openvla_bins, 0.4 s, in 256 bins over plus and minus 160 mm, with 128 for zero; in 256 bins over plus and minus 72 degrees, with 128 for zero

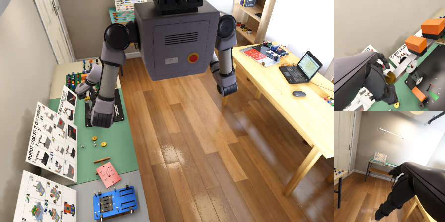R 171 -457 1501, -37 39 84, -2 -91 41, 96, tips 15 -12 123, 26 105 124, 5 106 125, -16 106 122, -40 102 103. L -473 -79 1359, 1 70 72, 100 -1 0, 28, tips 15 -17 109, 24 -76 110, 5 -43 74, -11 -40 66, -27 -37 60. Base. Camera 1947, 0 -73 -69

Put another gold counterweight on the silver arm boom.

128 128 128 128 128 128 255 128 128 128 128 128 128 128 128 128 128 128 128 128 128 128 128 122 121 128 128 128 70 128 128 127 128 131 128 128 128 128 128 128 128 128 128 128 128 128 128
